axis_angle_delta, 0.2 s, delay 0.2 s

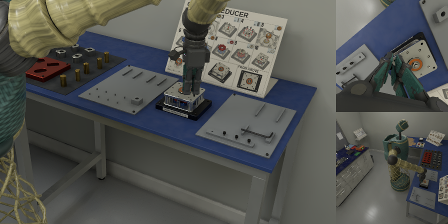R 636 -288 105, 0 0 -100, 59 81 0, 9. Base. Camera -329 -1062 722, 64 58 -50, 69 -72 5

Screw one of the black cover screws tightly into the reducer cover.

position: 0.3 1.0 -1.6; rotation: 0.01 -0.01 1.00 10.8; gripper: 0.0
base: 0.0 0.0 0.0
